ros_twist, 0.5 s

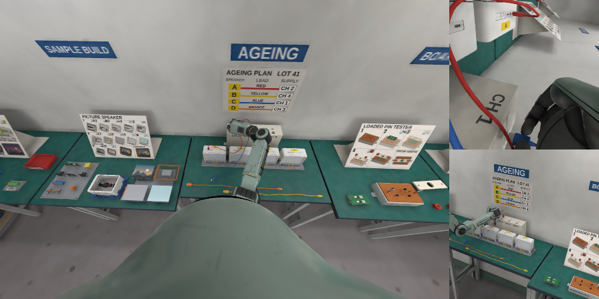R 796 -88 977, 89 -2 -46, 5 100 6, 2, tips 23 39 129, 25 69 132, 8 53 81, -14 50 72. Base. Camera 103 -1 1676, 58 -1 -82, -2 -100 0

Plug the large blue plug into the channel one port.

twist: {linear: {x: -0.006, y: 0.001, z: -0.003}, angular: {x: 0.00, y: 0.02, z: 0.00}}
gripper: {position: 0.001}
thumb: {thumb_x: 0.000, thumb_y: 0.000, thumb_z: 0.000}
index: {index_x: 0.000, index_y: 0.000, index_z: 0.000}
middle: {middle_x: 0.000, middle_y: 0.000, middle_z: 0.000}
ring: {ring_x: 0.000, ring_y: 0.000, ring_z: 0.000}
cmd_vel: {linear: {x: 0.000, y: 0.000}, angular: {z: 0.000}}
